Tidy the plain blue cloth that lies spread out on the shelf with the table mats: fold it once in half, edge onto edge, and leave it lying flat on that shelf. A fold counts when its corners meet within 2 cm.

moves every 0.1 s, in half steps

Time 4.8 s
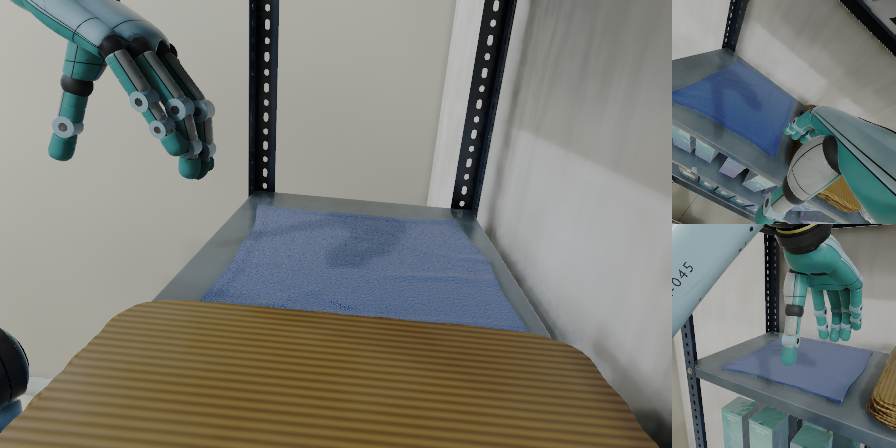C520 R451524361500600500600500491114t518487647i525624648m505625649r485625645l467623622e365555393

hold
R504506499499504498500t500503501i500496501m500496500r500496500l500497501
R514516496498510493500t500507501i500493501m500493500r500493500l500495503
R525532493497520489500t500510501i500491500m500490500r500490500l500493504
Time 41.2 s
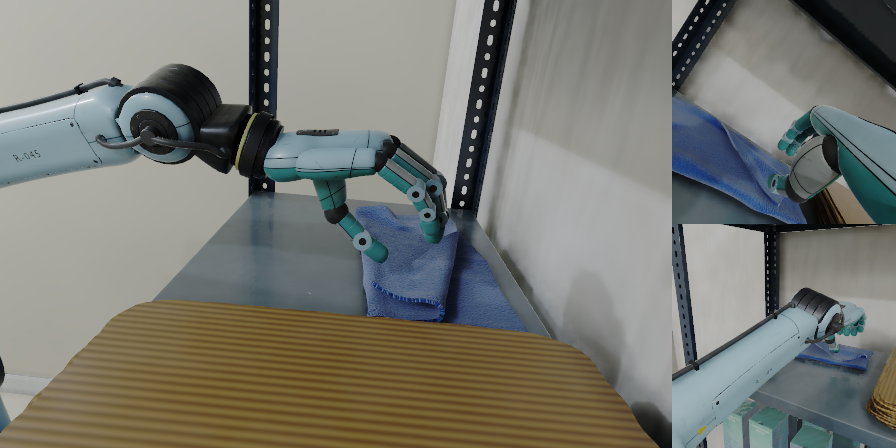C520 R518544366559580498580441497041t518527648i525585649m505585649r485585645l467588630e362555387

R461532463
R501532469
R538520472
R566508474
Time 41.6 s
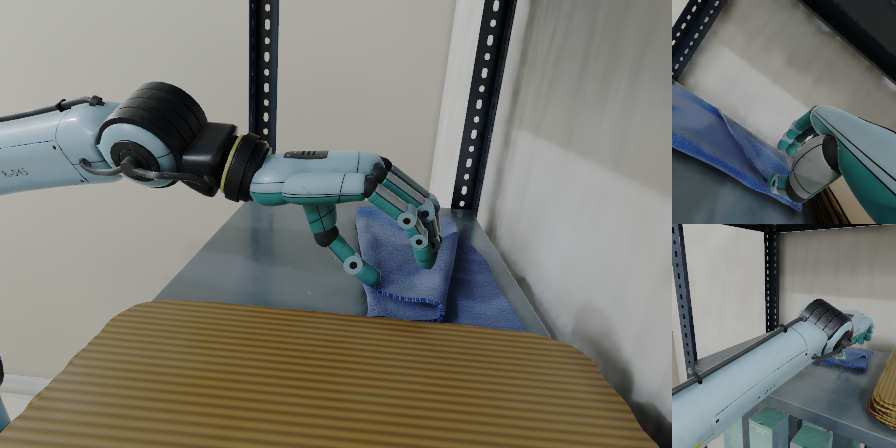C520 R518548360559581498581441497041t518527648i525585649m505585649r485585645l467588630e360556389

R576496477
R578488478
R580488478
R580490478
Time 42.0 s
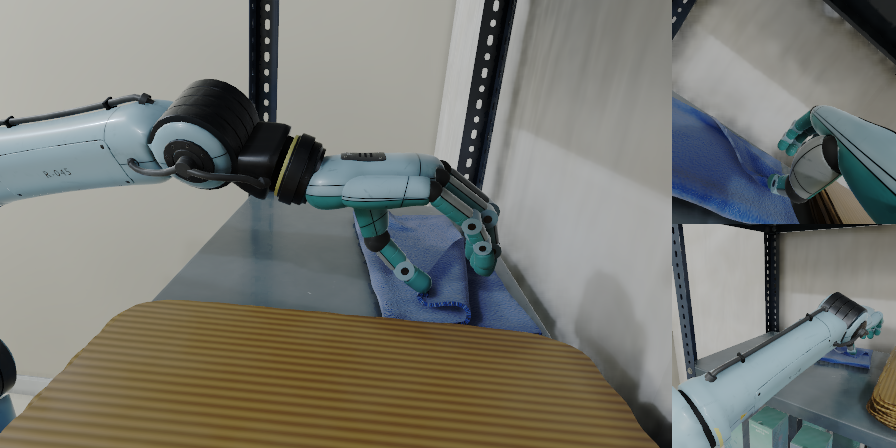C520 R530547357558581498581442497041t518527648i525585649m505585649r485585645l467588630e373554385

R580490478
R580490478
R577490480
R560486489
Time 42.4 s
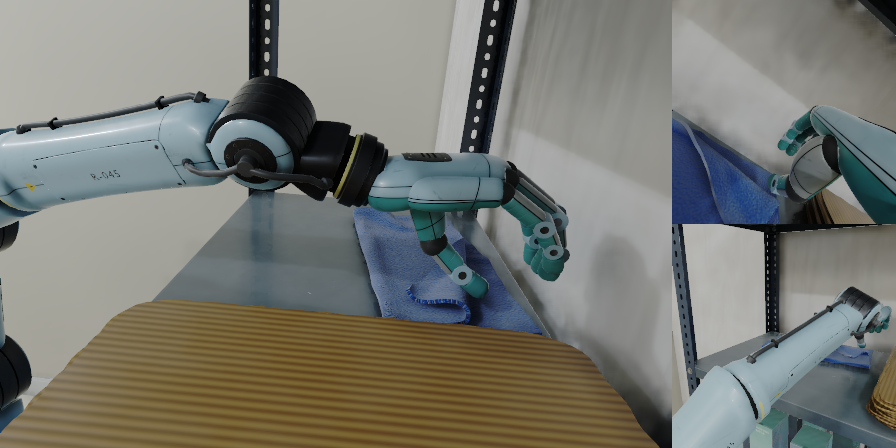C520 R544545353558581498581442497041t518527648i525585649m505585649r485585645l467588630e387553381

R536482505
R501474525
R473472540
R457472545
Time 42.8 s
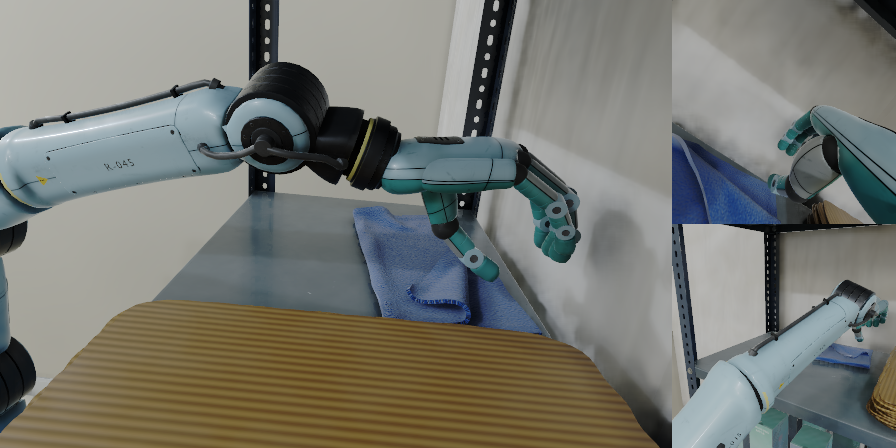C520 R546542356559581498581441497041t518527648i525585649m505585649r485585645l467588630e390553380

R455474543
R470482529
hold
hold
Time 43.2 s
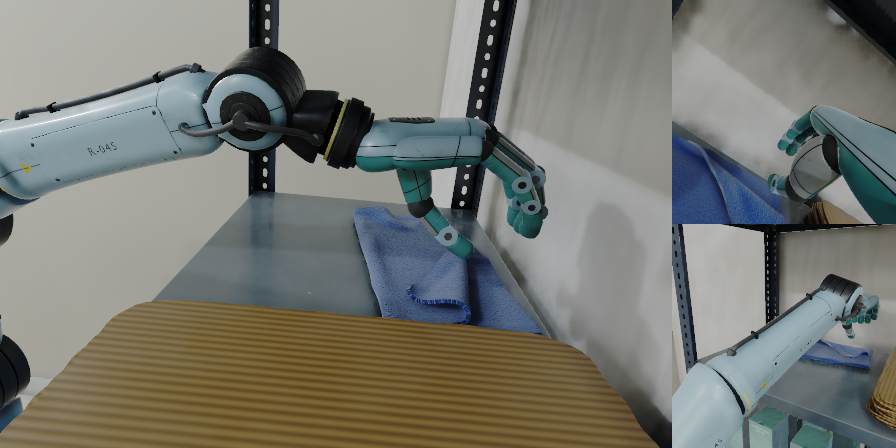C520 R540538361559581497581441497041t518527648i525585649m505585649r485585645l467588630e385553382

hold
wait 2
R478506497
R456514495
R435520493
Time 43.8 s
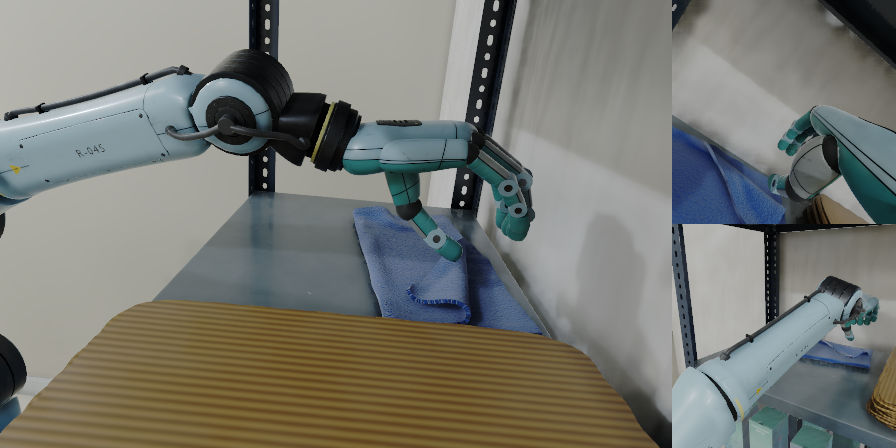C520 R536539361559581498581441497041t518527648i525585649m505585649r485585645l467588630e382553382

R430524491
R428526490
R431526487
R459534485
